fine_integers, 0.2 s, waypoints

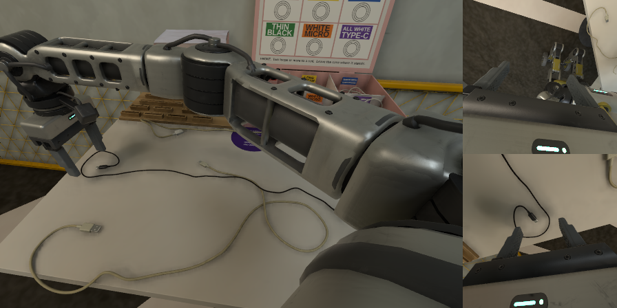R 568 -38 42, 0 0 -100, -59 80 0, 70. L 234 330 411, 0 0 -100, 0 -100 0, 110. Base. Head -40 42. Camera 104 -54 364, 57 -48 -67, -64 -77 0
56759,-3841,4217,9828,-29831,-36,6960,23363,32972,41144,31394,24,37,11000,0,0,0,-6956,7328

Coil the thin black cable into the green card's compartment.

56297,-4237,3417,9698,-29873,-36,5460,23356,32975,41126,31393,17,33,11000,0,2,2,-6947,7324
